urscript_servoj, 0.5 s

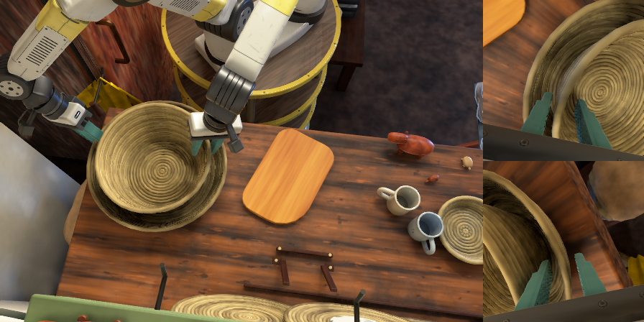R joints 68 22 -35 103 36 73 -59, 140 -604 71, 40 22 -89, -78 -43 -46, 36. L joints -53 41 12 84 1 53 37, 334 -413 107, -12 -26 -96, -41 -86 29, 36. Camera 694 -569 1022, -28 21 -93, 61 79 0
servoj([1.1799, 0.3849, -0.6196, 1.7967, 0.6358, 1.2773, -1.0216]) # right
rq_move(172) # right
servoj([-0.9331, 0.7240, 0.2158, 1.4725, 0.0205, 0.9169, 0.6452]) # left
rq_move(173) # left

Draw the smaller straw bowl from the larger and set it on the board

rq_move(255) # right
servoj([-0.9333, 0.7257, 0.2158, 1.4691, 0.0204, 0.9201, 0.6455]) # left
rq_move(255) # left
